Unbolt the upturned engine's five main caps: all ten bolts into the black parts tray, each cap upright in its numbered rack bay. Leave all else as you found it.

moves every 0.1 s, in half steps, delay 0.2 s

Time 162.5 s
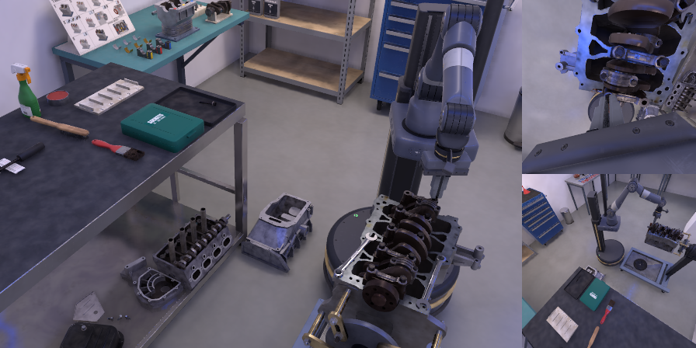C536 R619712513500600499400500498006e637622590

hold
hold
R500518502502484500500
R500518502502462500500
R500518502500432500500
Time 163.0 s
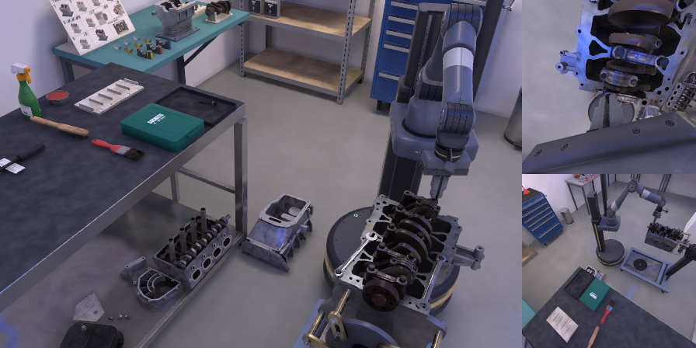C536 R619712513500600499400500497006e637622590

R500518502500406500500
R500516502502394500500
R502516502502390500500
R502516502502390500500
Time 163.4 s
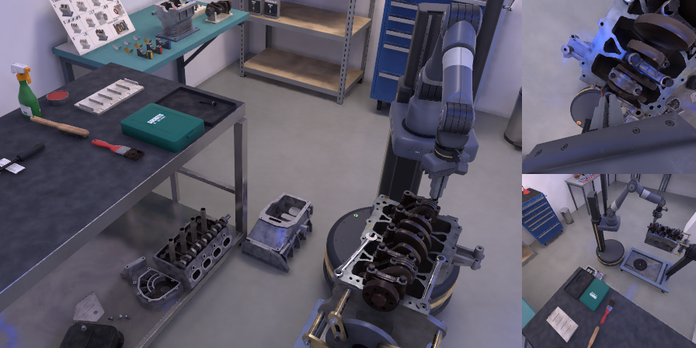C536 R618712513500600499416499446006e637622590

R502516502502390500500
R502518502502388500500
R502518502502388500500
R502518502502390500500
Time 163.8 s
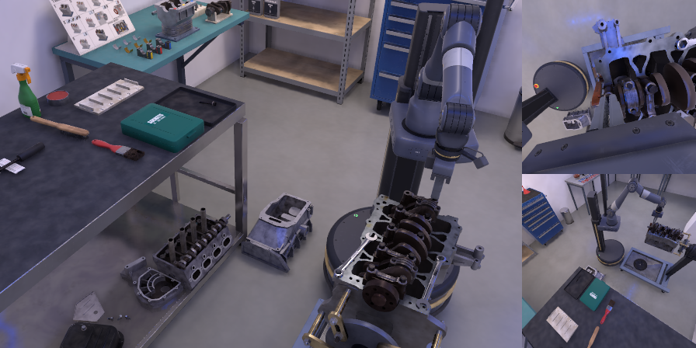C536 R618712513500600499481499402005e637622590

R501518504502390500500
R501518504502392500500
R501518504502392498500
R501516504502390498500
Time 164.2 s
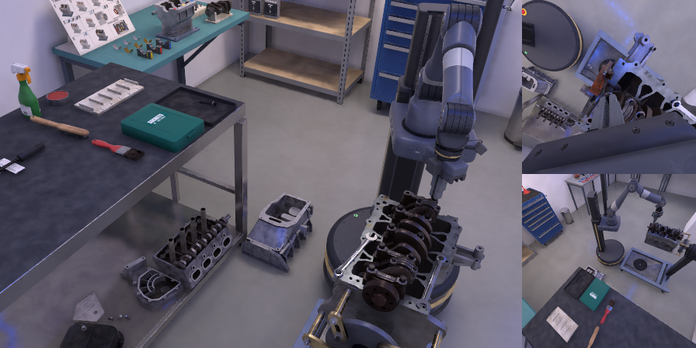C536 R618712513499600499565500424005e637622590

R501516506502388500500
R501516506502390500500
R501518506502390500500
R501518506502392500500
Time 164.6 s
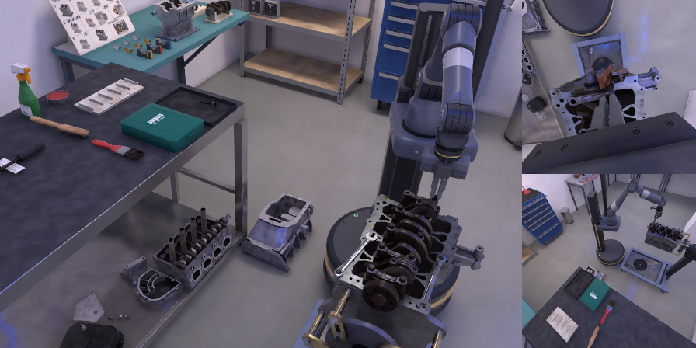C536 R619712513500600499600500495005e637622590

R501516506502390500500
R499516506504392501500
R499516506504388503500
R499516506502390502500
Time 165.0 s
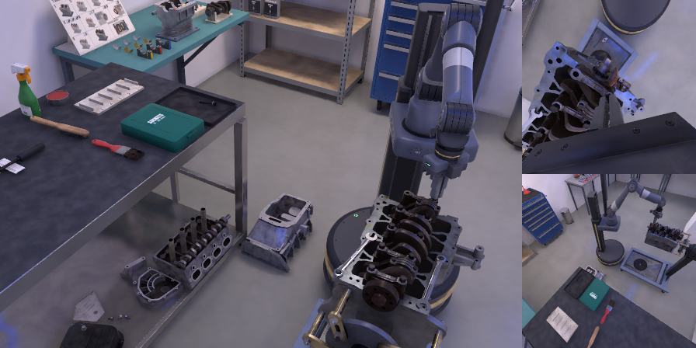C536 R619712513500600499574501568005e637622590

R499516506502390500500
R499516504502390500500
R499516504502390500500
R499516504502390500500
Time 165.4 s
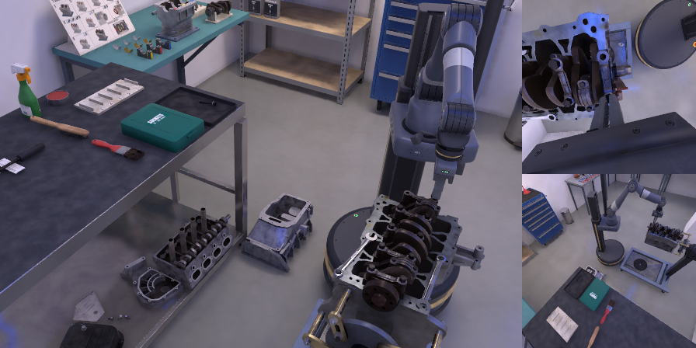C536 R619712513500600499513501599005e637622590

R500516502500390500500
R500516502500390500500
R498516502502398500500
R498516502502434500500
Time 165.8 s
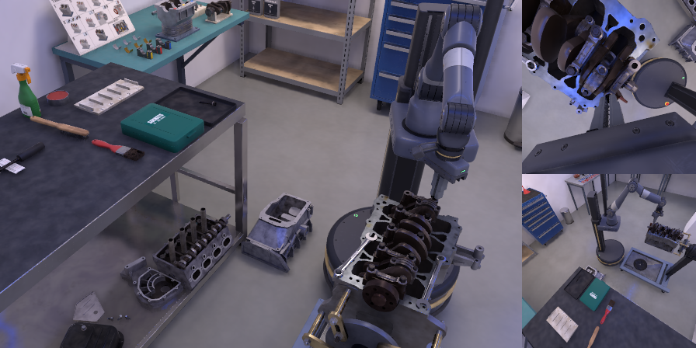C536 R619712513500600499430501571005e637622590

hold
R500516500500494500500
hold
hold
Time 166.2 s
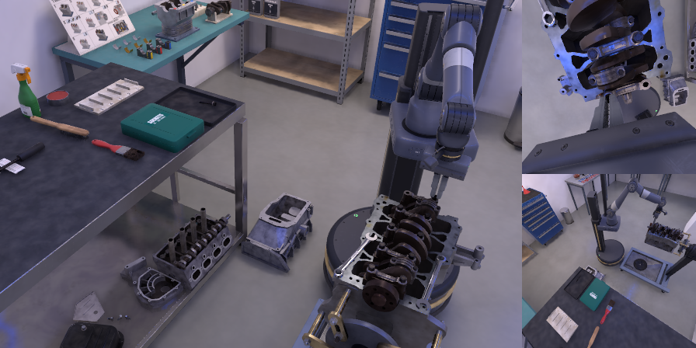C536 R619712513500600500413500549005e637622590

R500504500
R500494500500502500500
R500490500500514500500
R500492502500534500500
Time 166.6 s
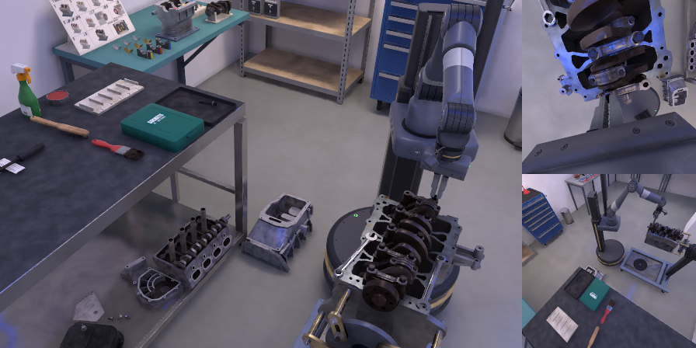C536 R619711513500600500413500549006e637622590

R500498502500564500500
R500500502498592500500
R500498502498606500500
R499498504500608500500
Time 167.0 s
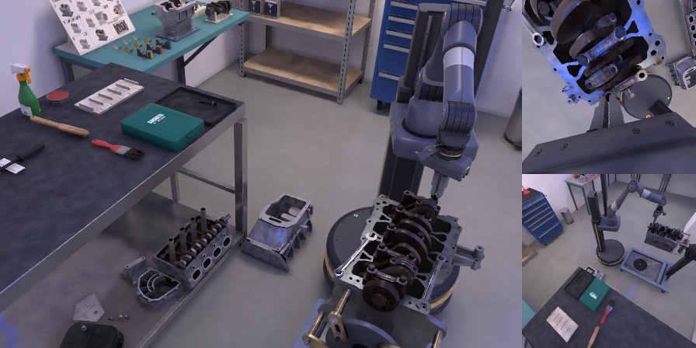C536 R619711513500600500443500582006e637622590

R499500504500608500500
R500500502500608500500
R500500502500608498500
R500500502500608498500
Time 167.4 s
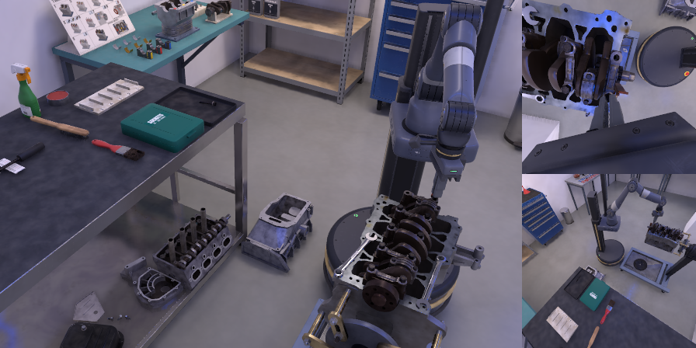C536 R619711513499600500519500598006e637622590

R498500502500608500500
R500500502500608500500
R500500502500606500500
R500498502500606500500
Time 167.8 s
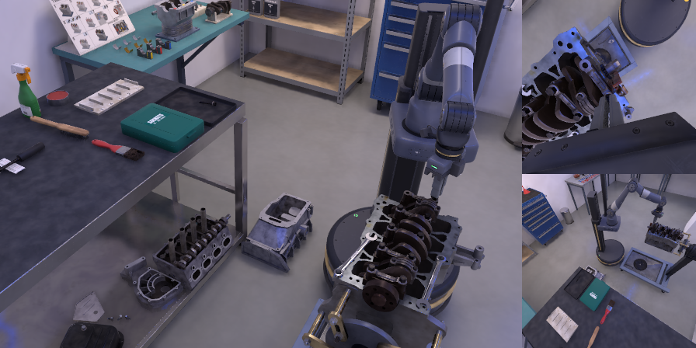C536 R619711513500600500584500554006e637622590

R500498502500608500500
R500498502500606500500
R500498502500606500500
R500498502498608500500
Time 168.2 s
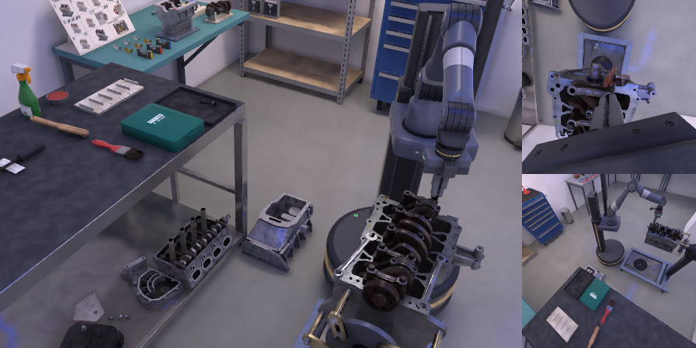C536 R619711513500600500597500478006e637622590

R500498502498606500500
R498498502500608500500
R500500502500608500500
R500500502500608500500
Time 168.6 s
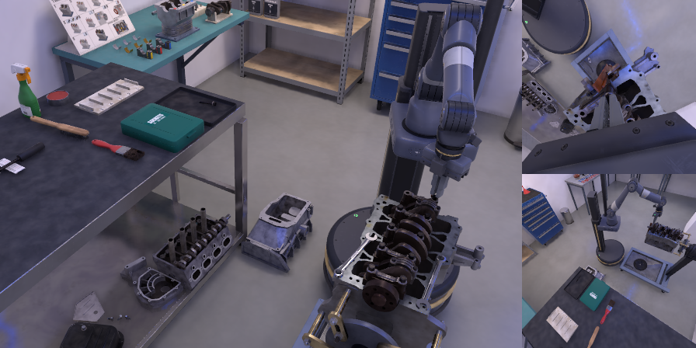C536 R619711513500600500552500414006e637622590

R500498502500608500500
R500498502498608500500
R500498502498608500500
R499498504500606500500
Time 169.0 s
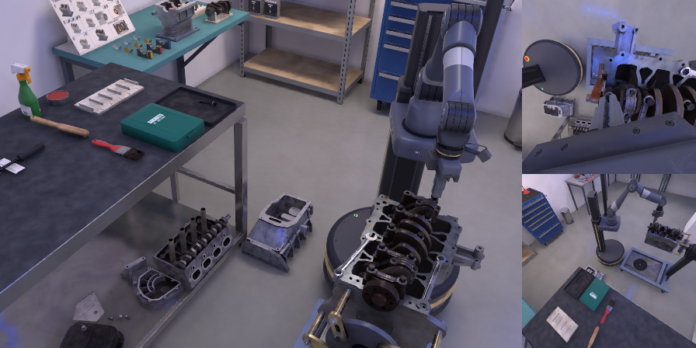C536 R619711513500600500474500403006e637622590

R499500504500606500500
R500500502498608500500
R500498502498608500500
R500498502500600500500
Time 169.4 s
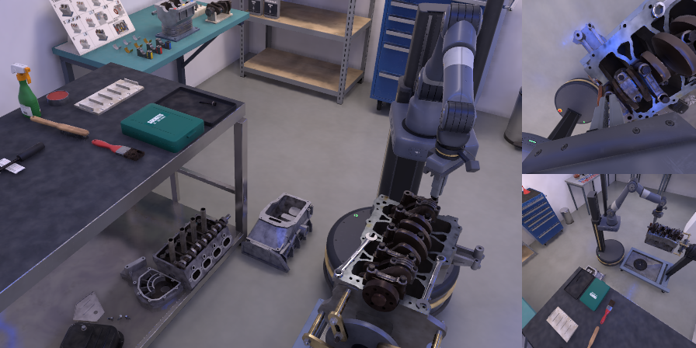C536 R619711513500600499408499461006e637622591

R500504502500562500500
R500510502500522500500
R500514502
R502516502
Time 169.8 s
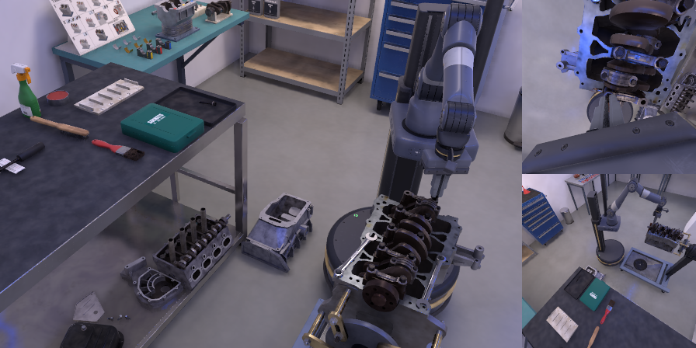C536 R619712513500600500400500498006e637622590

hold
R502518502
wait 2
R500518502502484498500
R500518502502464498500
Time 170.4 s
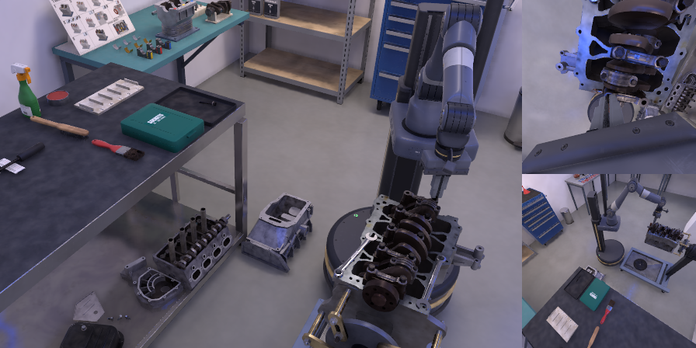C536 R619712513499600499400499498006e637622590

R500518502502434500500
R502518502500406500500
R502518502500392500500
R502516502502390500500
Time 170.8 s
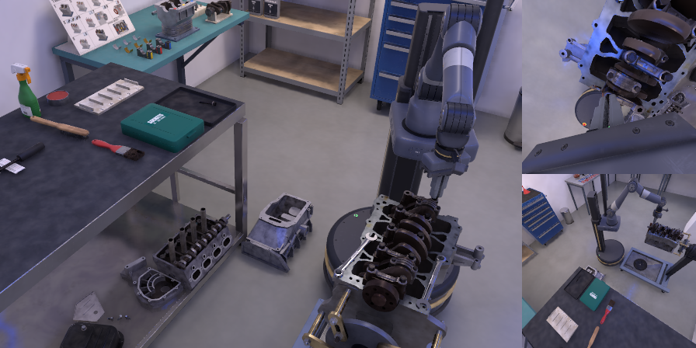C536 R618712513500600499411499454006e637622590

R502516502502392500500
R502516502502390500500
R502516502502390500500
R502516502502390500500
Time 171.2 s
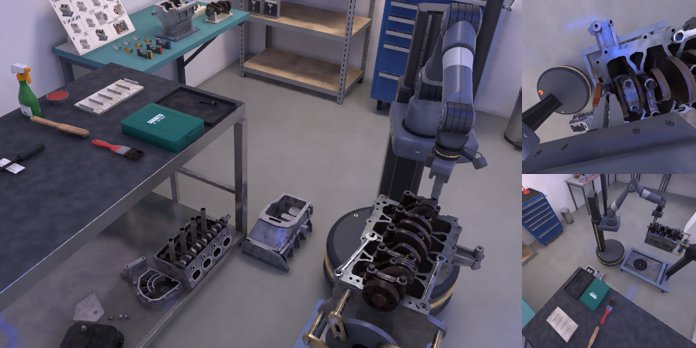C536 R618712513500600499481499402005e637622590

R502516502502390500500
R502516502502388500500
R501516504502390500500
R501516504502392500500
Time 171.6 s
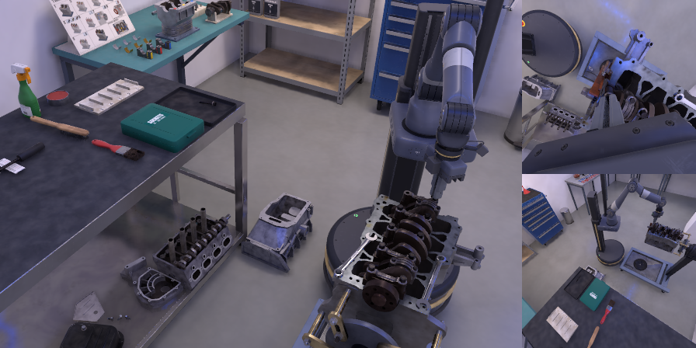C536 R618712513499600499549500413005e637622590

R501516504502390500500
R501516504502390498500
R501516504502390498500
R501516506502390500500
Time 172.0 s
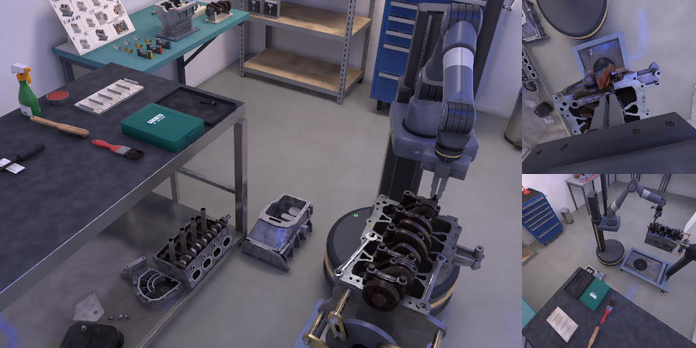C536 R619711513500600499597500474005e637622590

R501516506502390500500
R499516504502390500500
R499516504502388500500
R499516504502390500500
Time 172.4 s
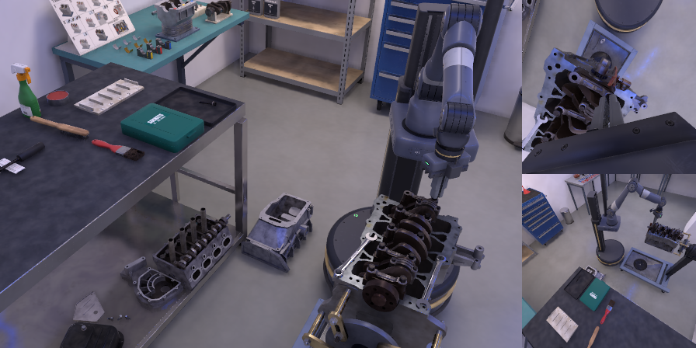C536 R619711513500600499586501551005e637622590

R499516504502390500500
R497518504502392500500
R497516504502388502500
R497516504500388502500
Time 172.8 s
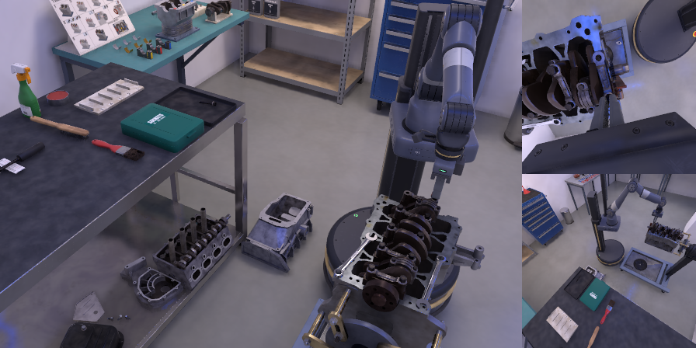C536 R619711513500600500512500599005e637622590

R497516504500392500500
R497516504502392500500
R497518504502390500500
R498518502500398500500
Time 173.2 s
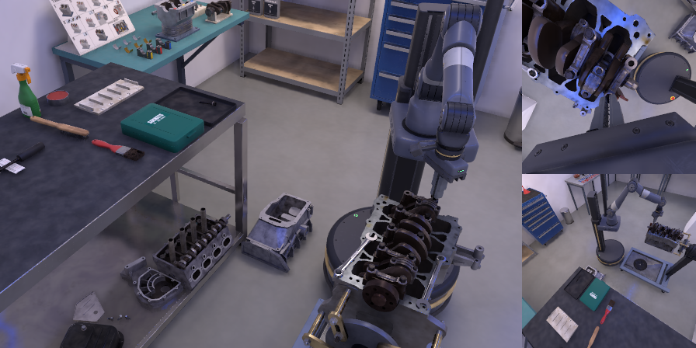C536 R619711513500600499445501584005e637622590

R498518502500434500500
hold
hold
hold
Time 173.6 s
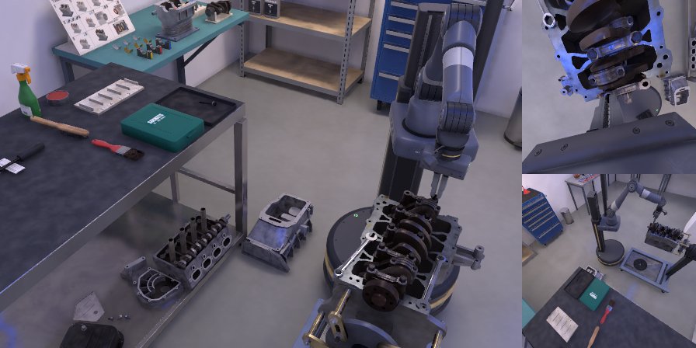C536 R619711513500600499413500549005e637622590

R498506502
R498496502502502500500
R498492502500514500500
R500494502500532500500
R500496502500564500500
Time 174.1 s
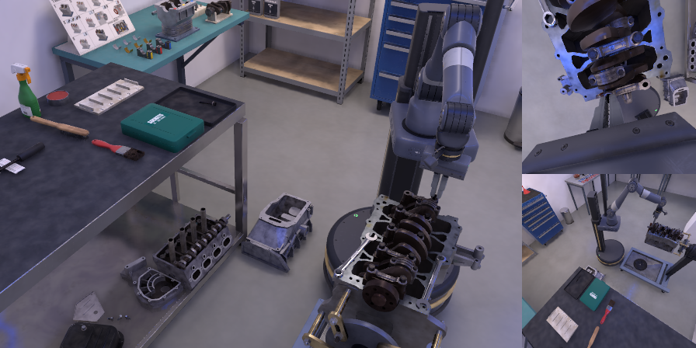C536 R618711513500600500414500550006e637622590

R500498502500592500500
R500498502498606500500
R500498502500608500500
R500498502500608500500
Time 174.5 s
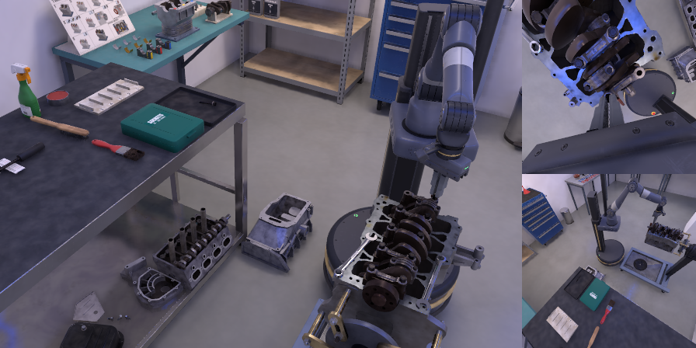C536 R618710513500600500451500587006e637622591

R500500502500606500500
R502500502500608500500
R500500502500606500500
R500500502500606500500
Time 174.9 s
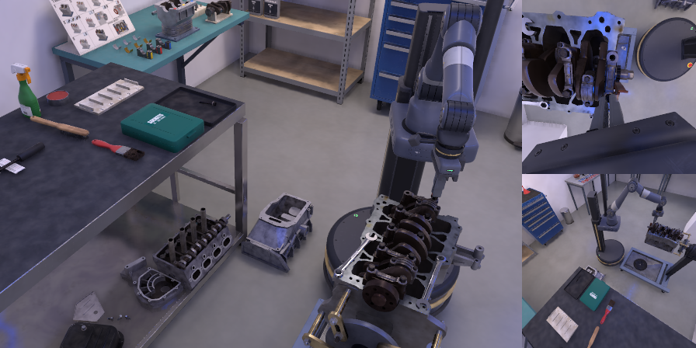C536 R619710513500600500529500596006e637622590

R500498502500606500500
R500498502500610500500
R500498502500608500500
R500500502498608500500
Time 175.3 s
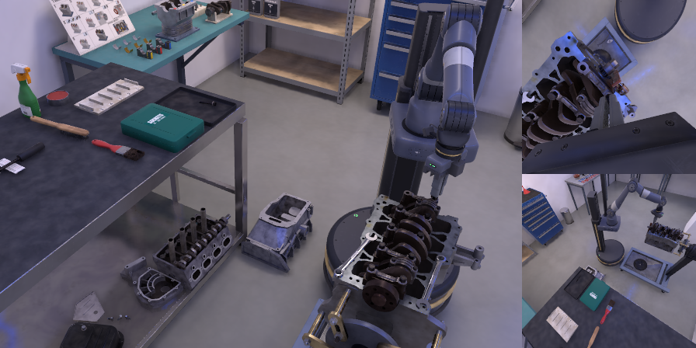C536 R619710513500600500589500546006e637622590

R500500502498608500500
R500498502500608498500
R500498502500606498500
R500500502500606500500
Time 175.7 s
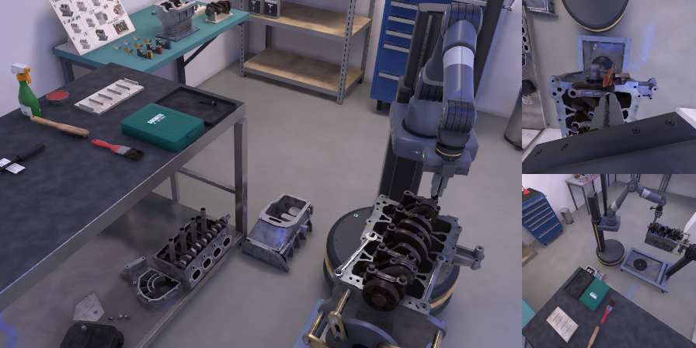C536 R619710513500600500595500467006e637622590

R501500504500608500500
R502498502500608500500
R500498502500606500500
R498498502500606500500
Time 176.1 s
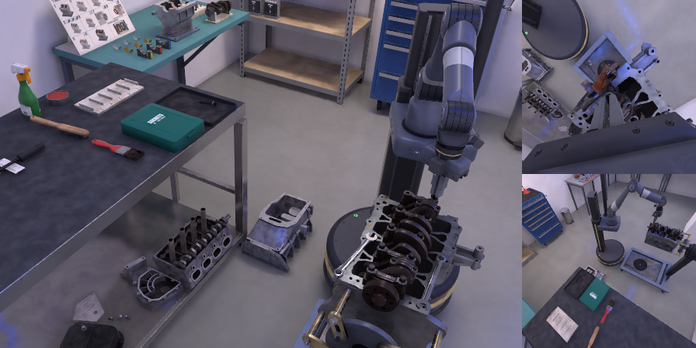C536 R619710513500600500542500409006e637622590

R498498502498608500500
R500498502498606500500
R499498504500608500500
R500500502500608500500
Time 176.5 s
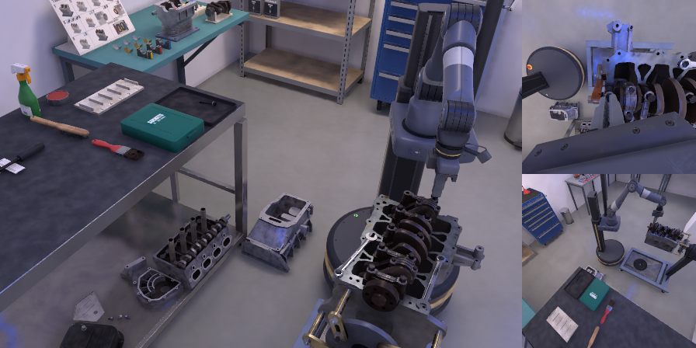C536 R619710513500600500455500411006e637622591

R500500502500608500500
R500498502500608500500
R500498502500600500500
R500504502500562500500
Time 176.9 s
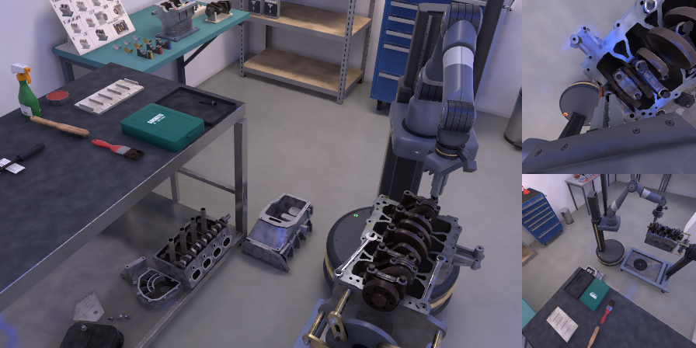C536 R619710513500600500408500461006e637622590

R500510502500524500500
R500514502
R500514502
R500516502
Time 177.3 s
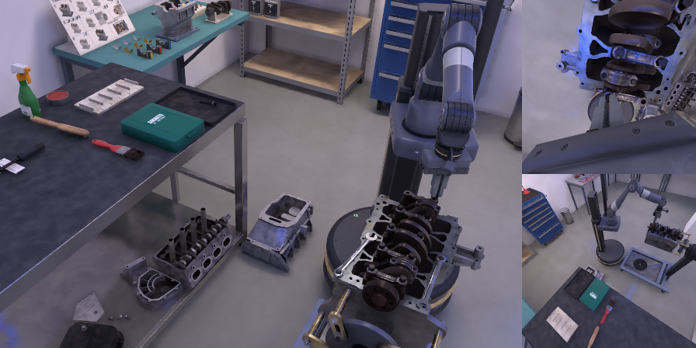C536 R619711513500600500400500498006e637622590

hold
hold
R500516502500484500500
R500516502500462500500
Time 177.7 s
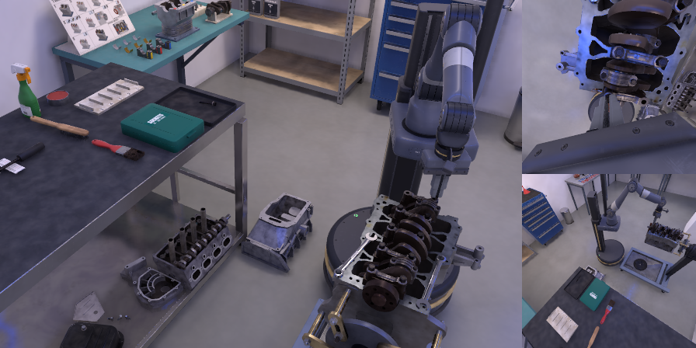C536 R619711513500600499400500498006e637622590

R500516502502432500500
R500516500502406500500
R502516502502394500500
R502516502500392500500
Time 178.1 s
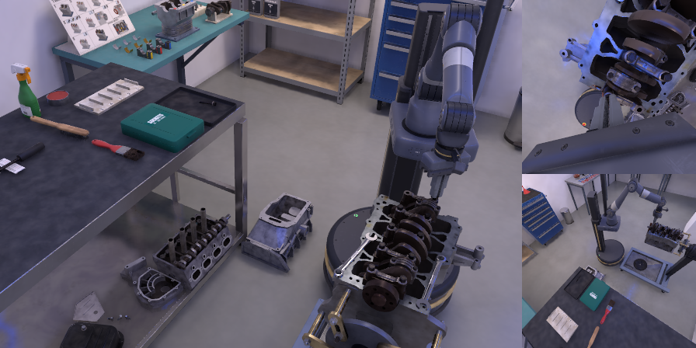C536 R618711513500600499411499454006e637622590

R502516502500390500500
R502516502502390500500
R502516502502390500500
R501516504502390500500
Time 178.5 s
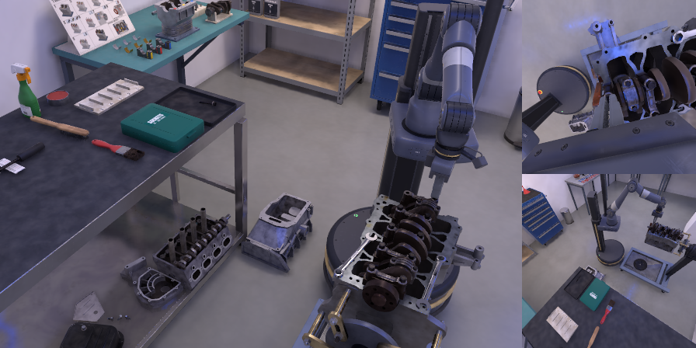C536 R618711513500600499480499402005e637622590

R501516504502390500500
R501516504502390500500
R501516504502388500500
R503516504502390500500
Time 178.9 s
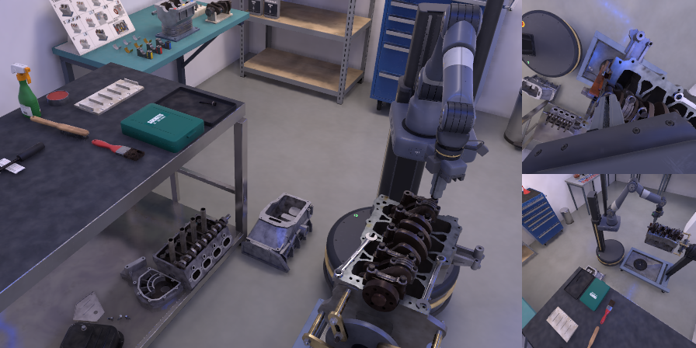C536 R618711513499600499557499418005e637622590

R501516504502390500500
R501516504502390498500
R501516506504390501500
R501516506502392500500
